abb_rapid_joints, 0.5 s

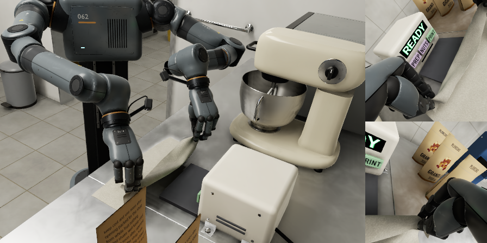R joints 82 22 -64 43 -124 53 -144, 769 31 973, 13 1 -99, 98 13 13, 0, tips 17 38 124, 24 51 125, 6 49 125, -14 43 56. L joints 36 63 -37 120 40 -82 64, 594 238 973, -1 0 -100, -98 -19 1, 0, tips 16 -37 124, 24 -50 125, 6 -48 124, -14 -42 56. Torso joints 641. Camera 1347 -31 1495, -82 24 -51, 24 97 7
T_ROB_R: MoveAbsJ [82.5,22.1,-64.2,42.9,-124.0,52.8,-144.3], vmax, fine, tool0;
T_ROB_R: g_MoveTo 0.0;
T_ROB_R: Set_thumb [16.5,37.5,124.0];
T_ROB_R: Set_index [23.8,51.0,124.8];
T_ROB_R: Set_middle [5.6,48.9,125.2];
T_ROB_R: Set_ring [-13.5,42.6,56.0];
T_ROB_L: MoveAbsJ [35.9,63.2,-37.0,119.5,40.1,-82.3,64.4], vmax, fine, tool0;
T_ROB_L: g_MoveTo 0.0;
T_ROB_L: Set_thumb [16.2,-36.6,123.7];
T_ROB_L: Set_index [23.7,-49.9,124.8];
T_ROB_L: Set_middle [5.6,-48.3,124.4];
T_ROB_L: Set_ring [-13.5,-42.5,56.4];
Set_torso [640.6];

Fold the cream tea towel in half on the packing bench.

T_ROB_R: MoveAbsJ [77.5,34.4,-62.2,60.5,-121.9,60.4,-143.3], vmax, fine, tool0;
T_ROB_R: g_MoveTo 0.1;
T_ROB_R: Set_thumb [19.4,63.2,113.2];
T_ROB_R: Set_index [22.8,39.7,119.7];
T_ROB_R: Set_middle [5.6,36.5,118.1];
T_ROB_R: Set_ring [-13.4,42.6,55.9];
T_ROB_L: MoveAbsJ [33.2,62.4,-39.0,132.1,35.3,-90.1,73.2], vmax, fine, tool0;
T_ROB_L: Set_thumb [19.3,-61.9,113.1];
T_ROB_L: Set_index [22.7,-36.4,118.9];
T_ROB_L: Set_middle [5.6,-37.2,117.9];
T_ROB_L: Set_ring [-13.4,-42.5,56.3];
Set_torso [642.1];
